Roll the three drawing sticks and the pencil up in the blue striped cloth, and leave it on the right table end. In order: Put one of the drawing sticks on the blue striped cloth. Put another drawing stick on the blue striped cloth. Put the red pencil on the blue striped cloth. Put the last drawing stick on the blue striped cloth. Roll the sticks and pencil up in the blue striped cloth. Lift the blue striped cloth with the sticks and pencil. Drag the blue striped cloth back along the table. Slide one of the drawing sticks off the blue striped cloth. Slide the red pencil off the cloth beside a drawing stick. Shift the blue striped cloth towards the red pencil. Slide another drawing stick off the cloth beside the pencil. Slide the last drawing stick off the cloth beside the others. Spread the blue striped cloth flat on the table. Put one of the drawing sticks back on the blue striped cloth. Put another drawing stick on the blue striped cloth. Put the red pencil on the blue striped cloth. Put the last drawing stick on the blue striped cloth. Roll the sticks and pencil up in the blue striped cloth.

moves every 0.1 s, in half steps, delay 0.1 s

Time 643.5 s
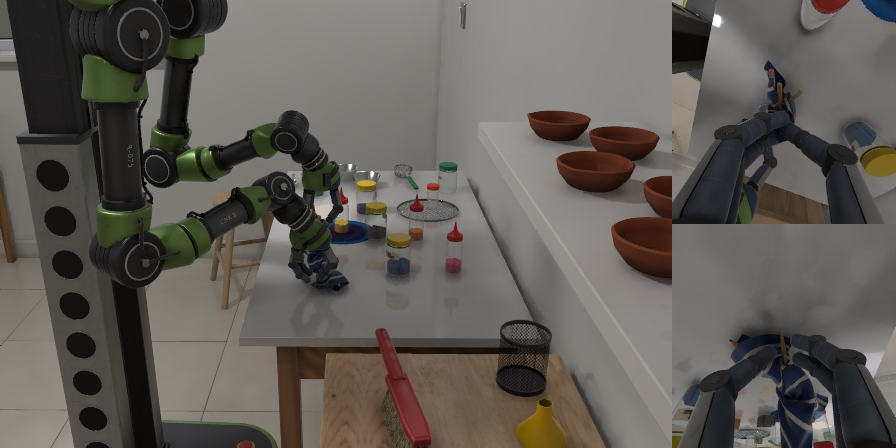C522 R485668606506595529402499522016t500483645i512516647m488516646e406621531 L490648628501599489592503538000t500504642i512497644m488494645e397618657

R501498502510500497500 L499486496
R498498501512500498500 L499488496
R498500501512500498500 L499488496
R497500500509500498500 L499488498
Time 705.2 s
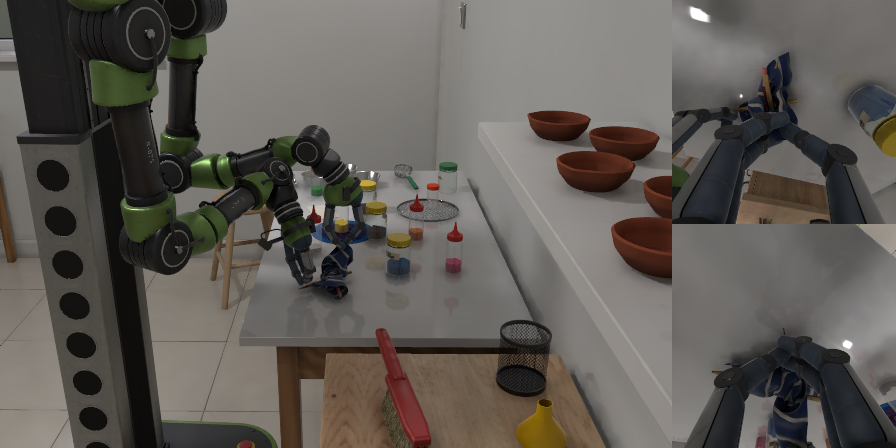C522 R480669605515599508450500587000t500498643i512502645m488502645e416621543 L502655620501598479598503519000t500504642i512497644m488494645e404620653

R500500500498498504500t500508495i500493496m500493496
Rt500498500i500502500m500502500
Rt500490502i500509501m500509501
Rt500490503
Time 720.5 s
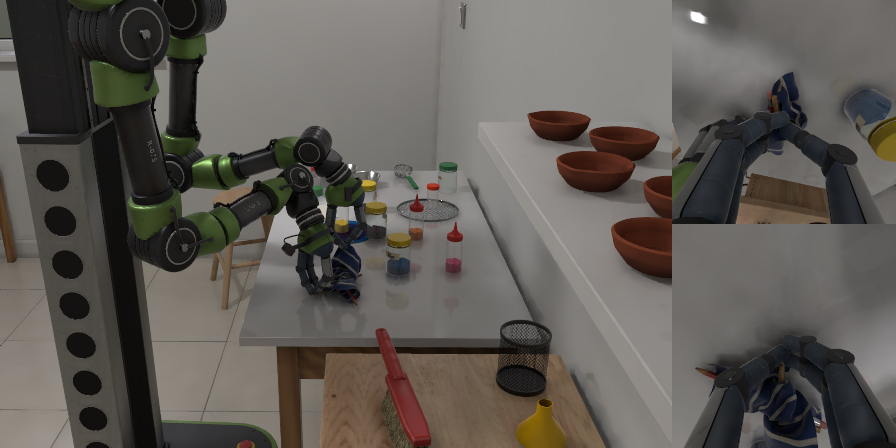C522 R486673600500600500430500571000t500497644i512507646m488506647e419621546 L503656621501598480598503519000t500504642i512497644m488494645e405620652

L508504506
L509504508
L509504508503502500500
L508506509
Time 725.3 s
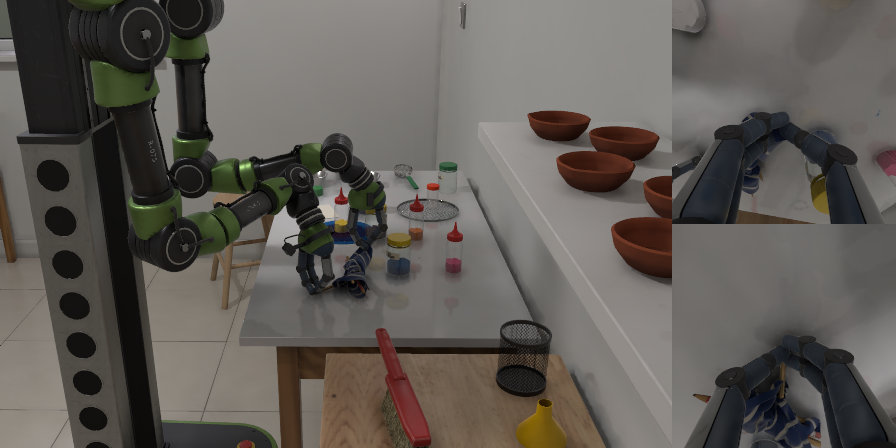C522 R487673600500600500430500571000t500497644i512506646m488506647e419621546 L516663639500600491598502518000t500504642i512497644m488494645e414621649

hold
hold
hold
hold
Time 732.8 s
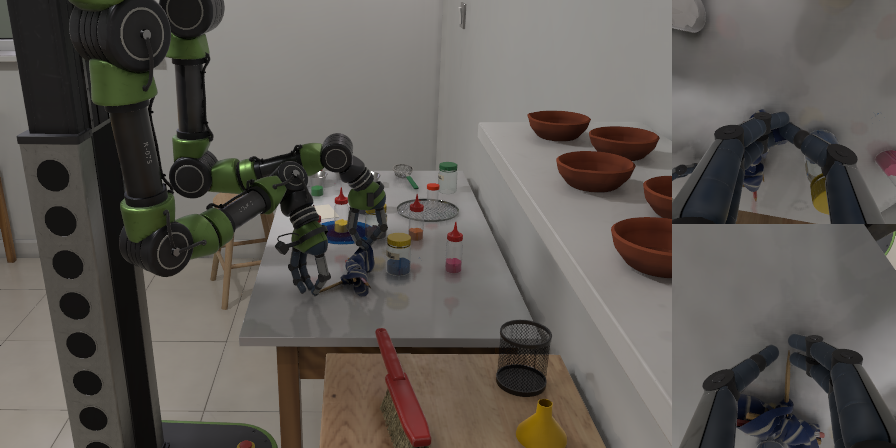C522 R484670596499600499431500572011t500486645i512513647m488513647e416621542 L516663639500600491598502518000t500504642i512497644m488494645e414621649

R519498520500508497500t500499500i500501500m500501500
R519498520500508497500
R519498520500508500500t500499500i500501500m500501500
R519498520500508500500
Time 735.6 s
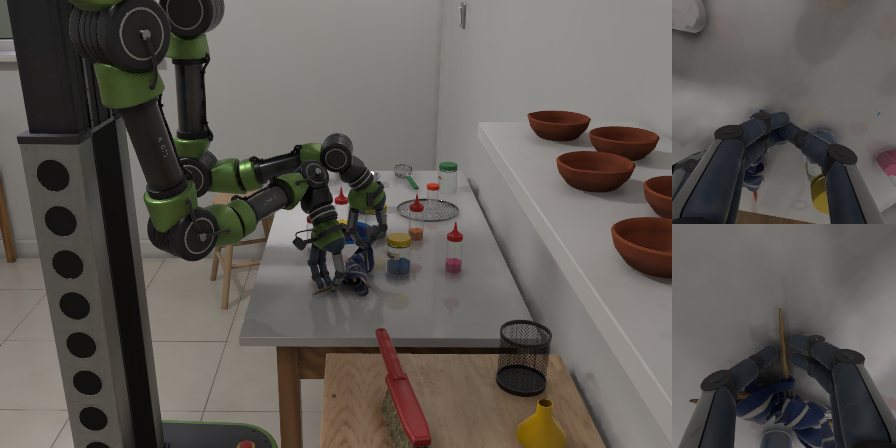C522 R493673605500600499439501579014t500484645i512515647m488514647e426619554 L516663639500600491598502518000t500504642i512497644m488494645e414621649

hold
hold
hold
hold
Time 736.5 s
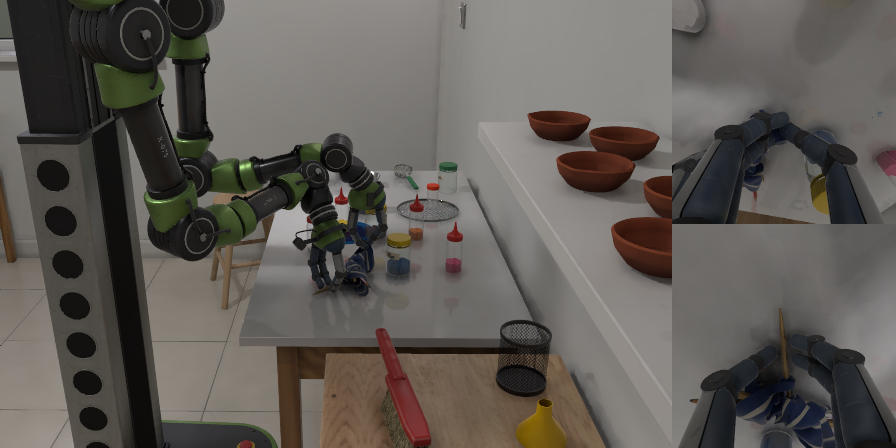C522 R493673605500600499439501579014t500484645i512515647m488515646e426619554 L516663639500600491598502518000t500504642i512497644m488494645e414621649

R499502498
R499504498t500505500i500495500
R497506500t500505500i500495500m500495500
Rt500505500i500495500m500495500
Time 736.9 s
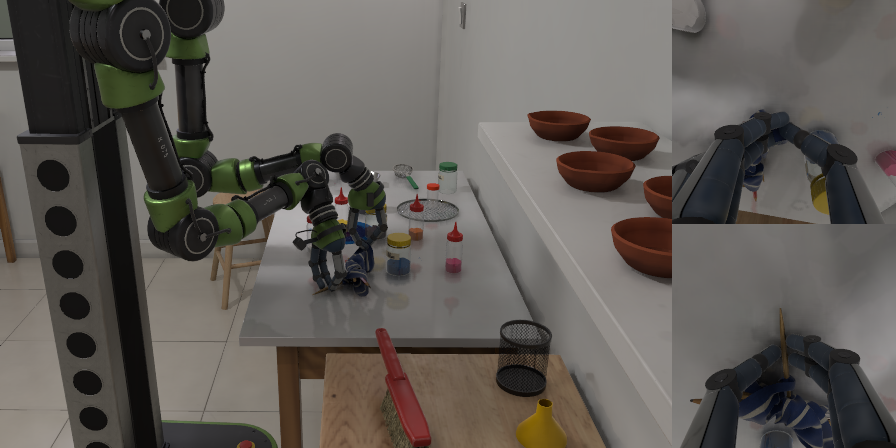C522 R493673605500600499439501579005t500489645i512510647m488511646e426619554 L516663639500600491598502518000t500504642i512497644m488494645e414621649

Rt500505500i500495500m500495500
Rt500503499i500498499m500498499
Rt500505497i500497498m500496498
hold
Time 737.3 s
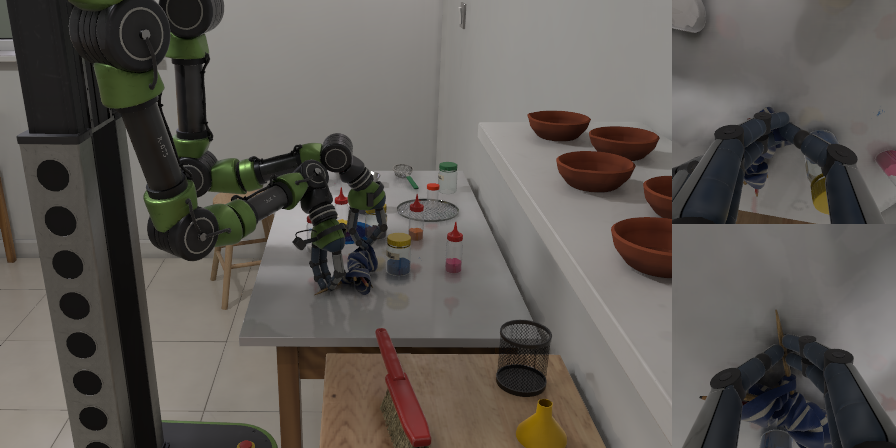C522 R493673605500600499439501579000t500491646i512507647m488509647e426619554 L516663639500600491598502518000t500504642i512497644m488494645e414621648

Rt500504498
R497504497i500498499
hold
R497506497
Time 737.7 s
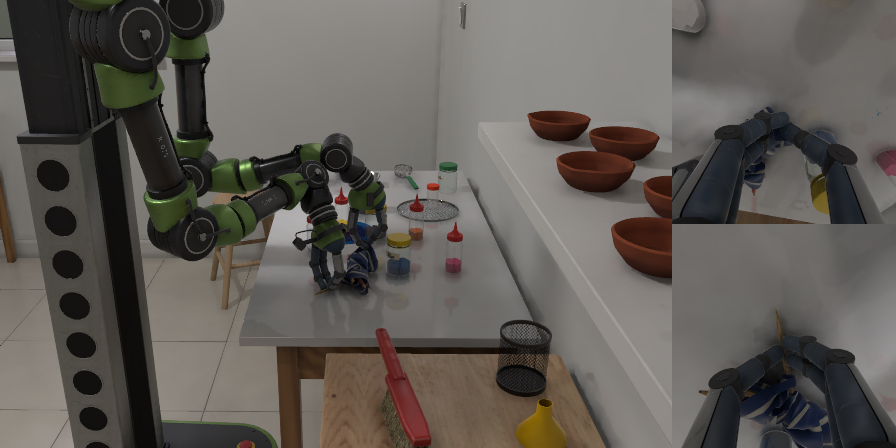C522 R493673605500600499439501579000t500492645i512507646m488508646e426619554 L516663639500600491598502518000t500504642i512497644m488494645e414621649

hold
hold
hold
hold
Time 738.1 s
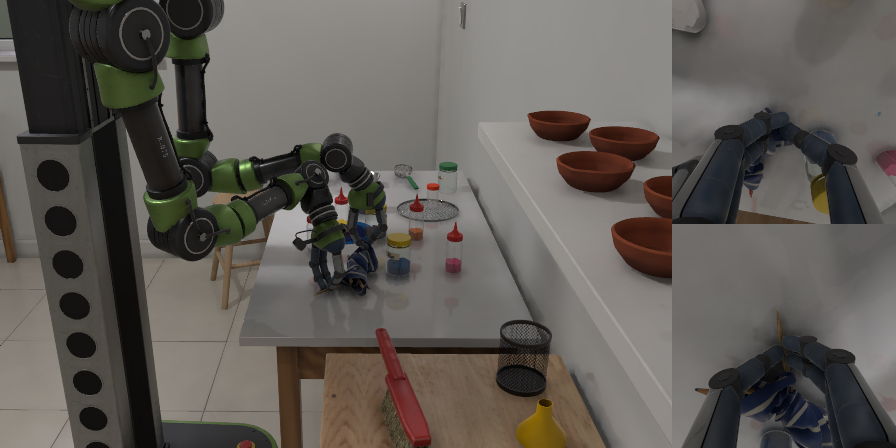C522 R493673605500600499439501579000t500492645i512507646m488508646e426619554 L516663639500600491598502518000t500504642i512497644m488494645e414621649

hold
hold
hold
hold
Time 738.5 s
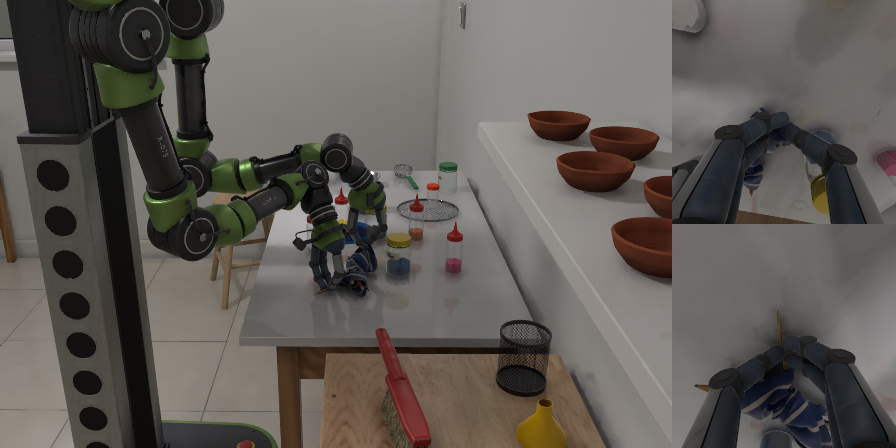C522 R493673605500600499439501579000t500492644i512507646m488508646e426619554 L516663639500600491598502518000t500504642i512497644m488494645e414621649

hold
hold
hold
hold
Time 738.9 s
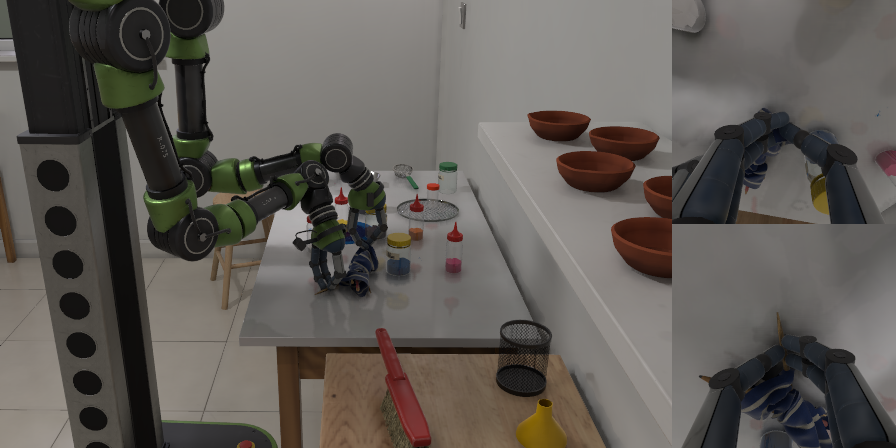C522 R493673605500600499439501579000t500492644i512506646m488508646e426619554 L516663639500600491598502518000t500504642i512497644m488494645e414621649

hold
hold
hold
hold
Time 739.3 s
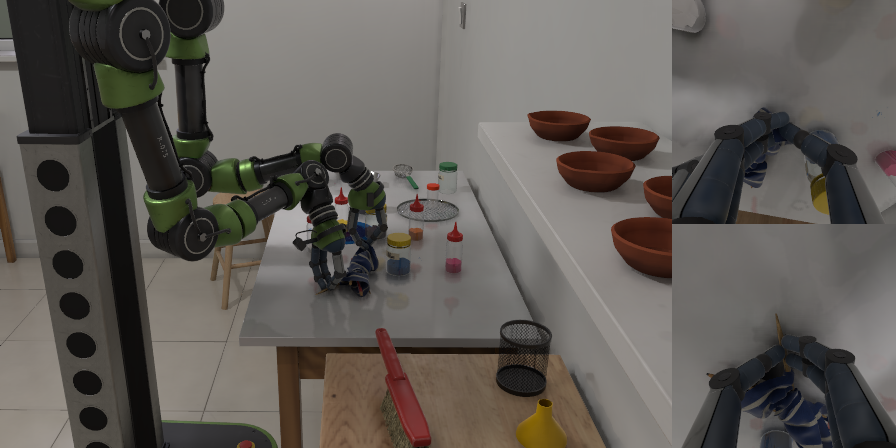C522 R493673605500600499439501579000t500493644i512506646m488508646e426619554 L516663639500600491598502518000t500504642i512497644m488494645e414621649

hold
hold
hold
hold
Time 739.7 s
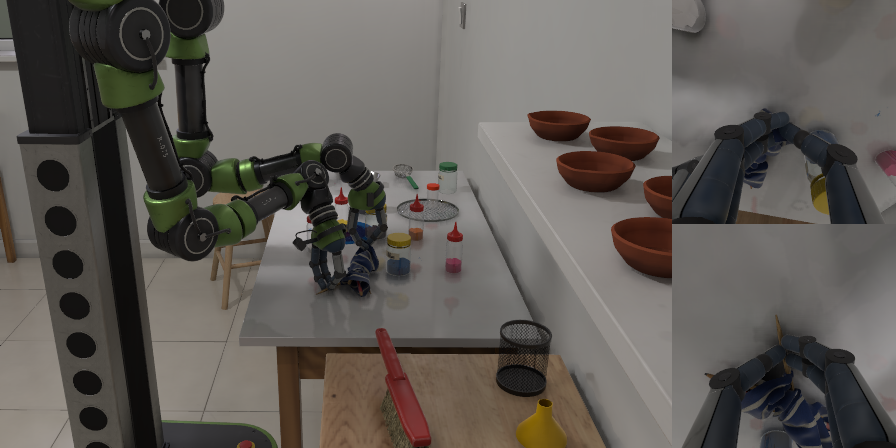C522 R493673605500600499439501579000t500493644i512506646m488508646e426619554 L516663639500600491598502518000t500504642i512497644m488494645e414621649

hold
Rt500501500i500497499
hold
hold
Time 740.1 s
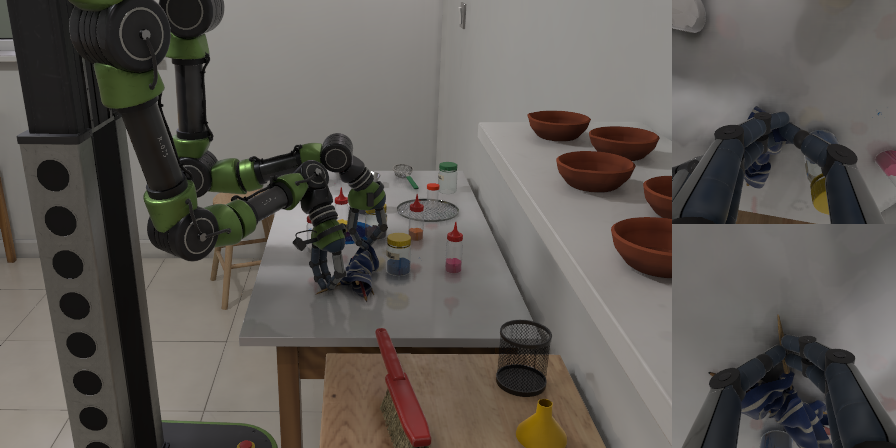C522 R493673605500600499439501579000t500493644i512506646m488508646e426619554 L516663639500600491598502518000t500504642i512497644m488494645e414621649

hold
hold
hold
hold
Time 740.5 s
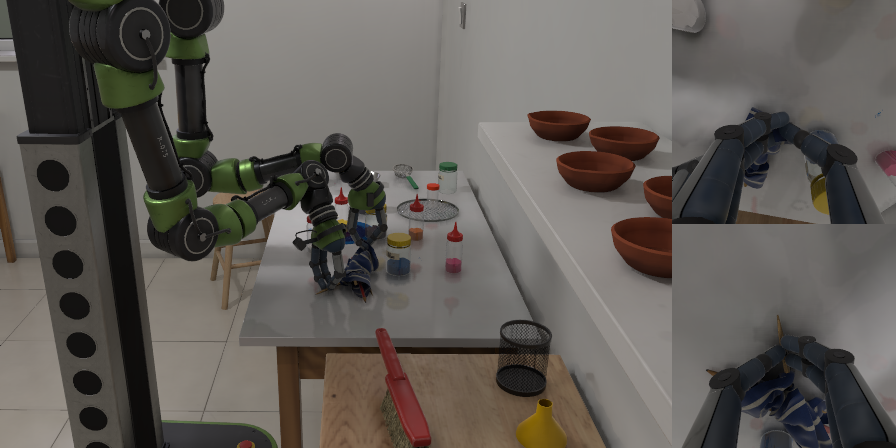C522 R493673605500600499439501579000t500493644i512505645m488508646e426619554 L516663639500600491598502518000t500504642i512497644m488494645e414621649

hold
hold
hold
hold
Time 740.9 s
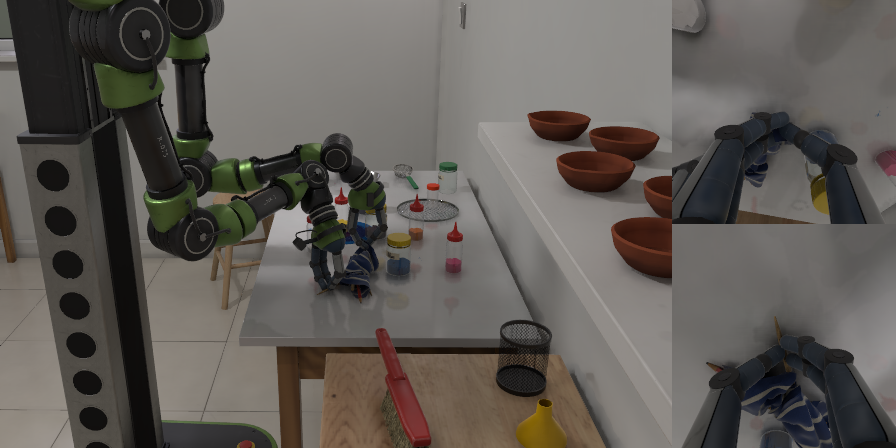C522 R493673605500600499439501579000t500492644i512505645m488509646e426619554 L516663639500600491598502518000t500504642i512497644m488494645e414621649

hold
hold
hold
Ri500501500m500496498
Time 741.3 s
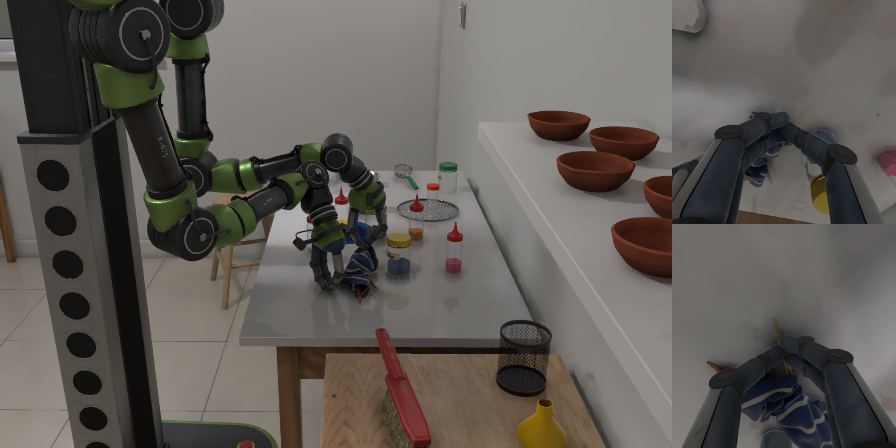C522 R493673605500600499439501579000t500492644i512504645m488508646e426619554 L516663639500600491598502518000t500504642i512497644m488494645e414621649

hold
Ri500499500
hold
hold
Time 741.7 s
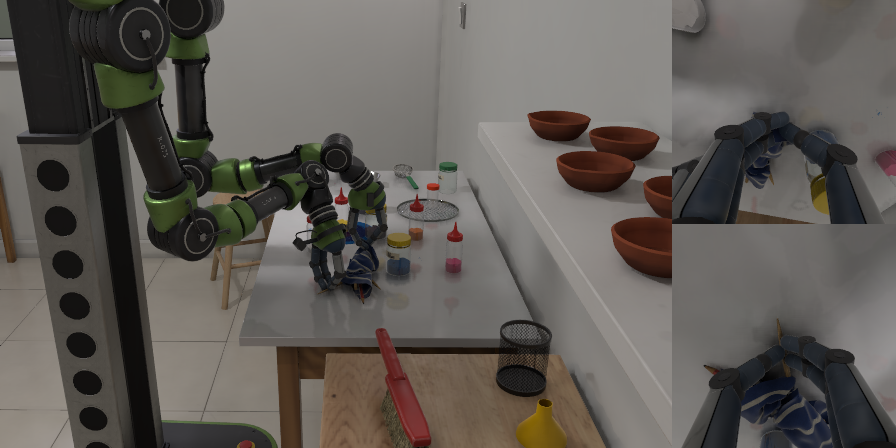C522 R493673605500600499439501579000t500492644i512505645m488508645e426619554 L516663639500600491598502518000t500504642i512497644m488494645e414621649

hold
hold
hold
hold
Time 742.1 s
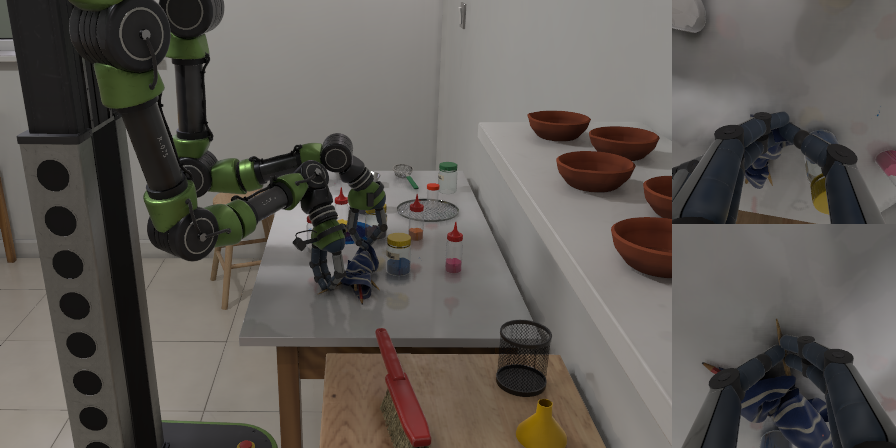C522 R493673605500600499439501579000t500492644i512504645m488508645e426619554 L516663639500600491598502518000t500504642i512497644m488494645e414621649

hold
hold
hold
hold
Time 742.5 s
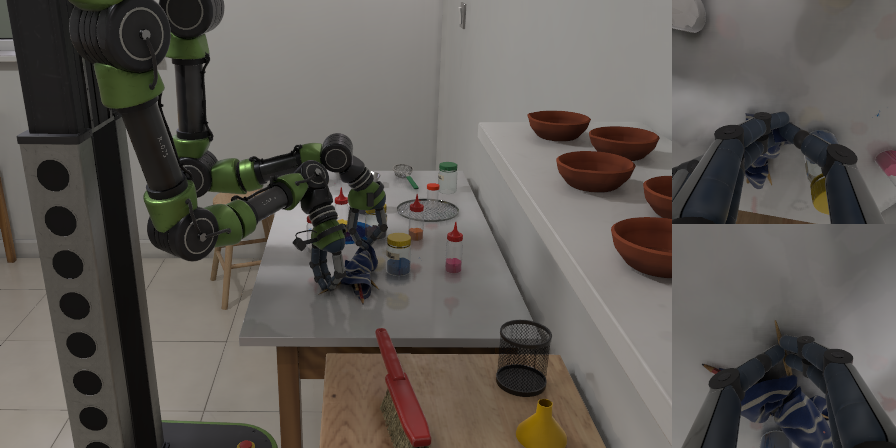C522 R493673605500600499439501579000t500492644i512504645m488508645e426619554 L516663639500600491598502518000t500504642i512497644m488494645e414621649

hold
hold
hold
hold
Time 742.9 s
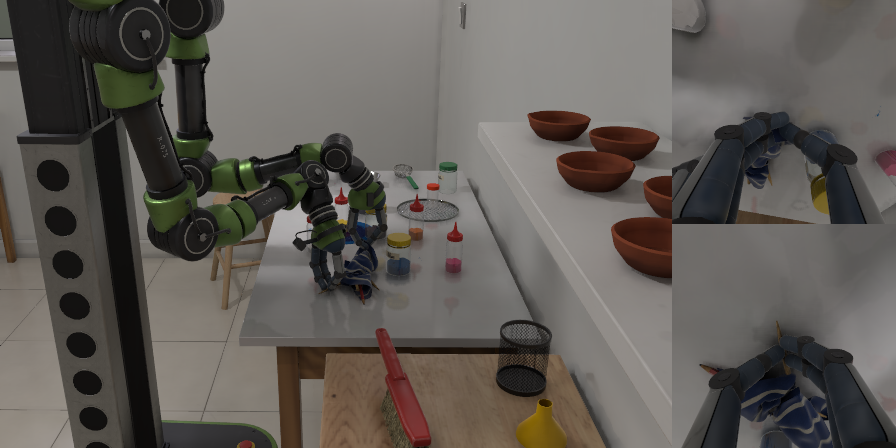C522 R493673605500600499439501579000t500492644i512504645m488508645e426619554 L516663639500600491598502518000t500504642i512497644m488494645e414621649

hold
hold
hold
hold
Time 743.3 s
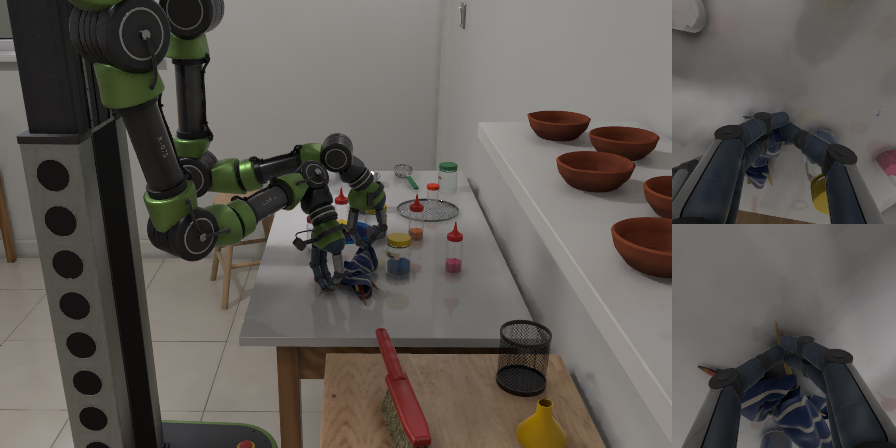C522 R493673605500600499439501579000t500492644i512504645m488508645e426619554 L516663639500600491598502518000t500504642i512497644m488494645e414621649

hold
hold
hold
hold
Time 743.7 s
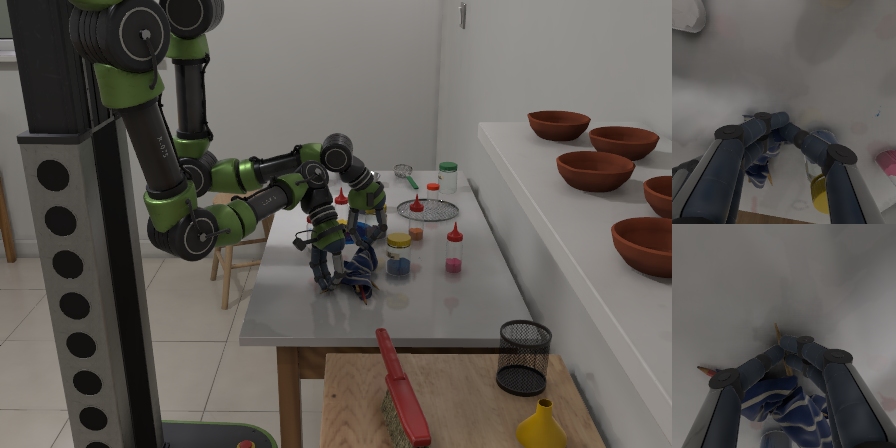C522 R493673605500600499439501579000t500492644i512504645m488508645e426619554 L516663639500600491598502518000t500504642i512497644m488494645e414621649

hold
Rm500497500
hold
hold
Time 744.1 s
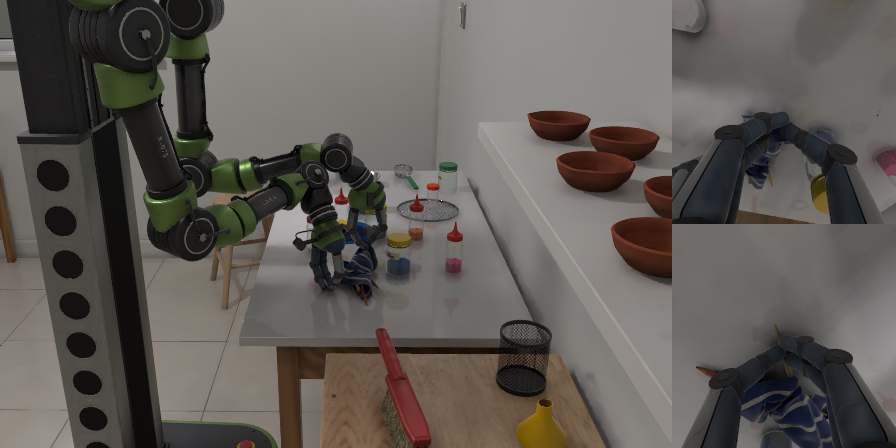C522 R493673605500600499439501579000t500492644i512504645m488508645e426619554 L516663639500600491598502518000t500504642i512497644m488494645e414621649

hold
hold
hold
Ri500499499
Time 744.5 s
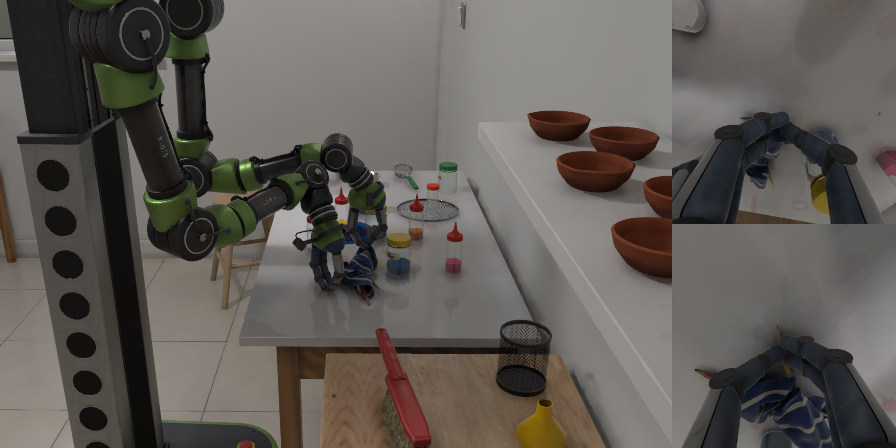C522 R493673605500600499439501579000t500492644i512504645m488508646e426619554 L516663639500600491598502518000t500504642i512497644m488494645e414621649

hold
hold
hold
hold
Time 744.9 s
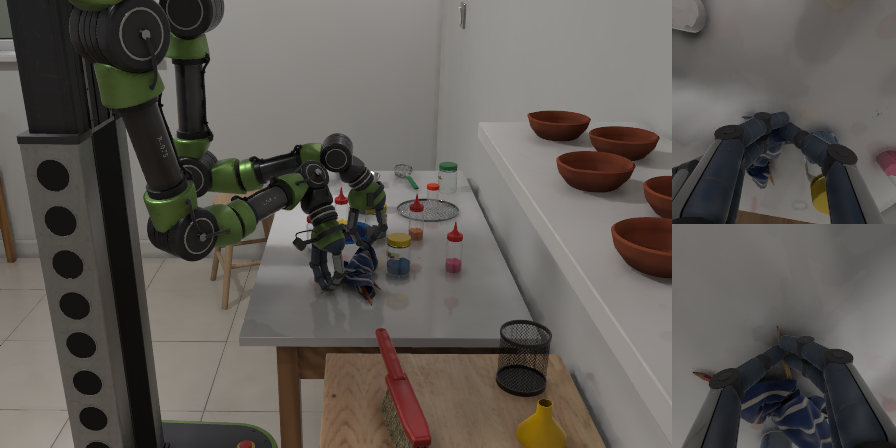C522 R493673605500600499439501579000t500492644i512504645m488508646e426619554 L516663639500600491598502518000t500504642i512497644m488494645e414621649

hold
hold
hold
hold
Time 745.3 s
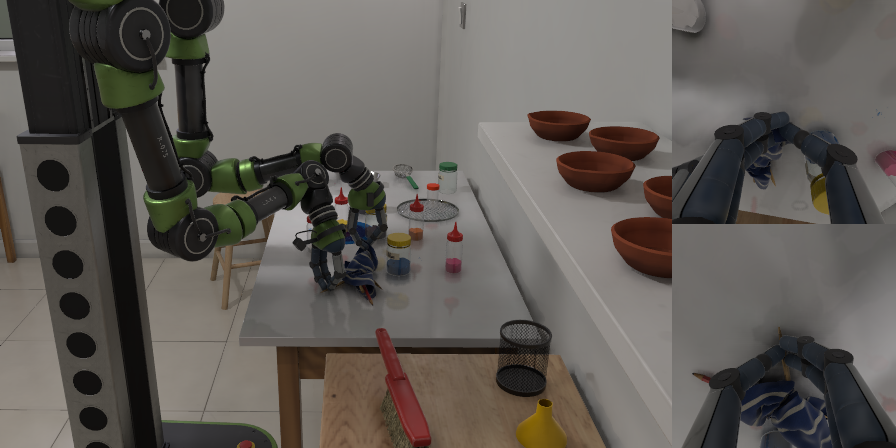C522 R493673605500600499439501579000t500492644i512504645m488507646e426619554 L516663639500600491598502518000t500504642i512497644m488494645e414621649

hold
hold
hold
hold
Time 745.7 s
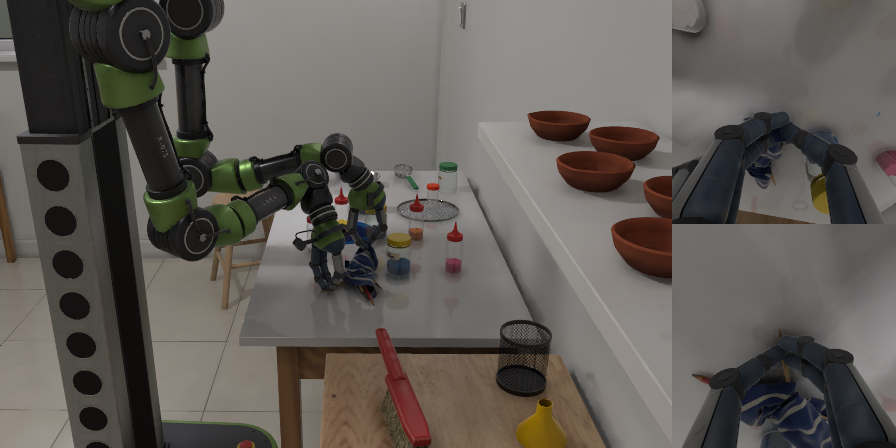C522 R493673605500600499439501579000t500493644i512504644m488507646e426619554 L516663639500600491598502518000t500504642i512497644m488494645e414621649

hold
hold
hold
hold
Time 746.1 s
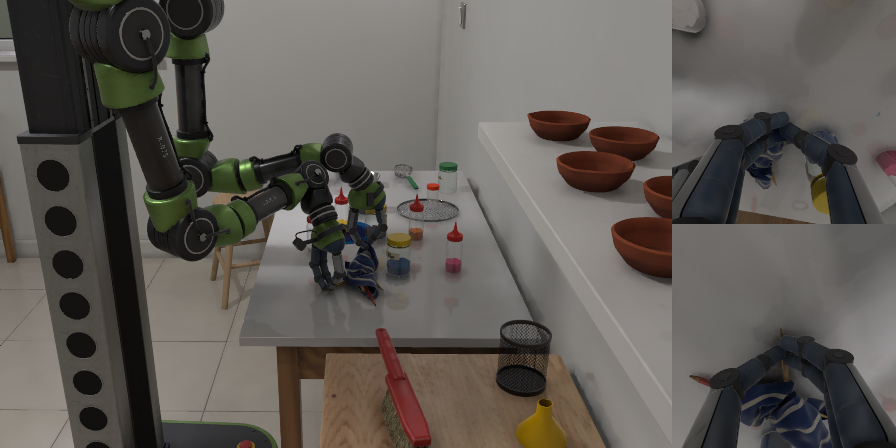C522 R493673605500600499439501579000t500493644i512504645m488507646e426619554 L516663639500600491598502518000t500504642i512497644m488494645e414621649

hold
hold
hold
hold
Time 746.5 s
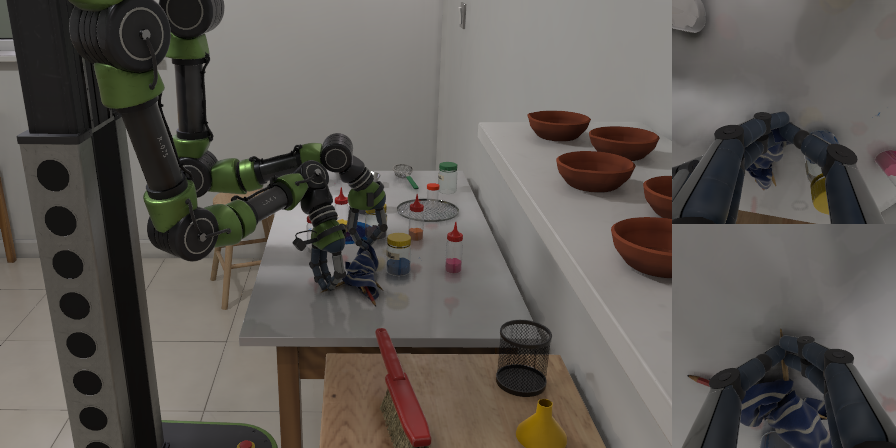C522 R493673605500600499439501579000t500493644i512504644m488507646e426619554 L516663639500600491598502518000t500504642i512497644m488494645e414621649

hold
hold
hold
hold
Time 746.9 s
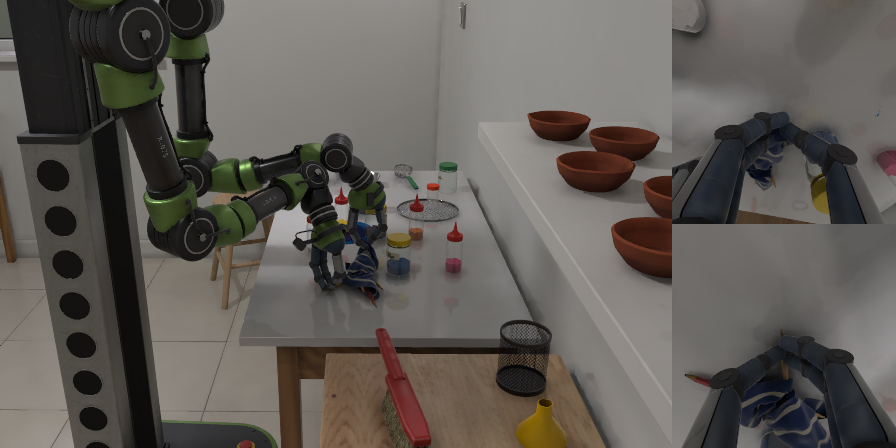C522 R493673605500600499439501579000t500493644i512504644m488507646e426619554 L516663639500600491598502518000t500504642i512497644m488494645e414621649

hold
hold
hold
hold
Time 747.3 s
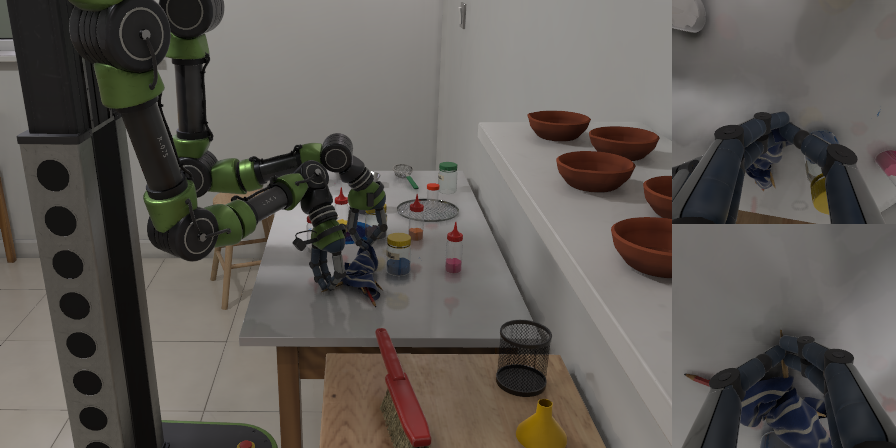C522 R493673605500600499439501579000t500493644i512504644m488507646e426619554 L516663639500600491598502518000t500504642i512497644m488494645e414621649

hold
hold
hold
hold
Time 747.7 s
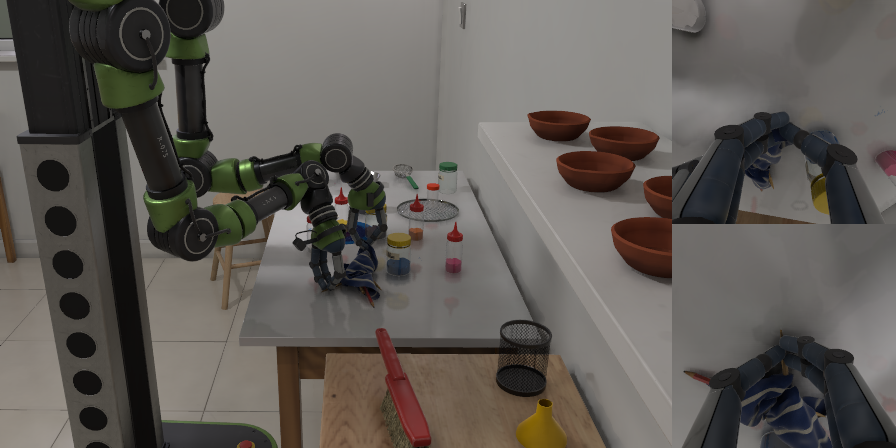C522 R493673605500600499439501579000t500493644i512504644m488507646e426619554 L516663639500600491598502518000t500504642i512497644m488494645e414621649

hold
hold
hold
hold
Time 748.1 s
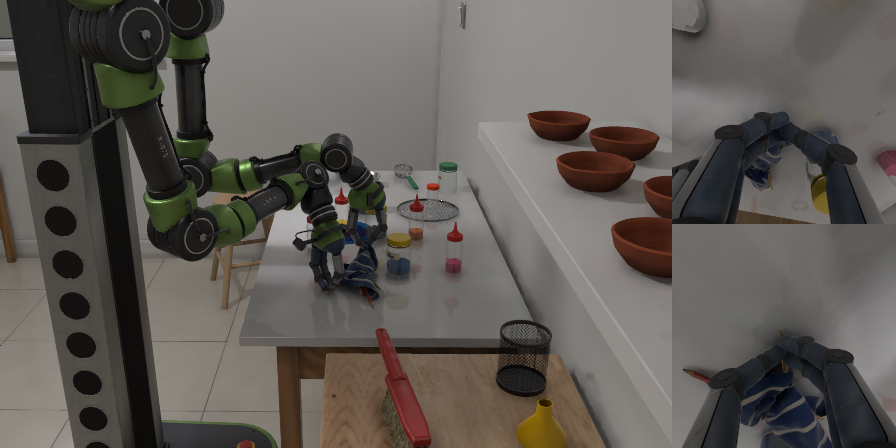C522 R493673605500600499439501579000t500493644i512504644m488507646e426619554 L516663639500600491598502518000t500504642i512497644m488494645e414621649

Li500505499
hold
hold
Lt500494498m500507497
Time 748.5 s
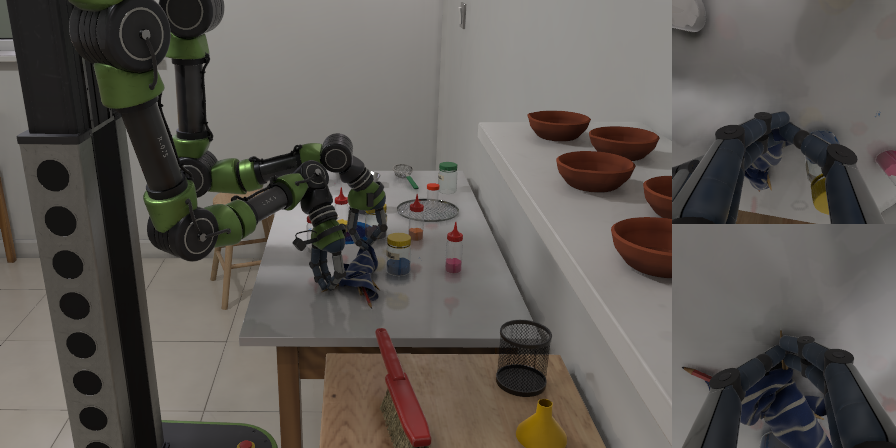C522 R493673605500600499439501579000t500493644i512504644m488507646e426619554 L516663639500600491598502518000t500504642i512497644m488494645e414621649

hold
hold
Lt500494497i500505498m500508497
hold
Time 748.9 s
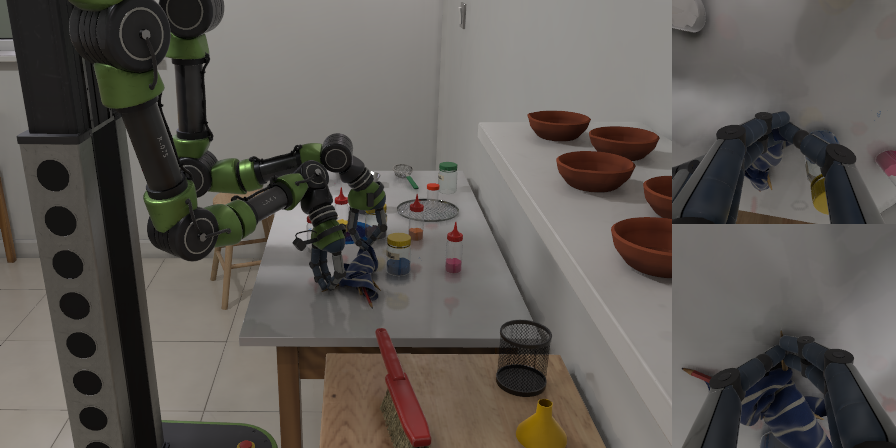C522 R493673605500600499439501579000t500493644i512504644m488507646e426619554 L516663639500600491598502518000t500503643i512497645m488494646e414621649

Lt500493497i500506497
Lm500509496
hold
hold
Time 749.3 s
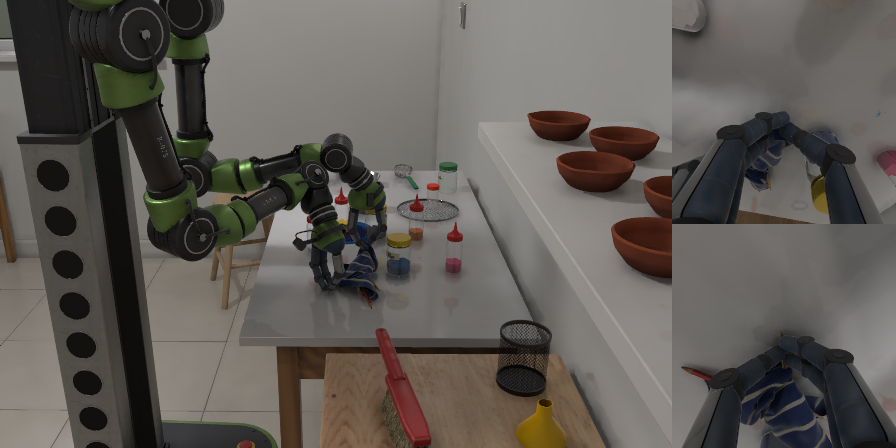C522 R493673605500600499439501579000t500493644i512504644m488507646e426619554 L516663639500600491598502518000t500503643i512497645m488494646e414621649

hold
hold
hold
hold
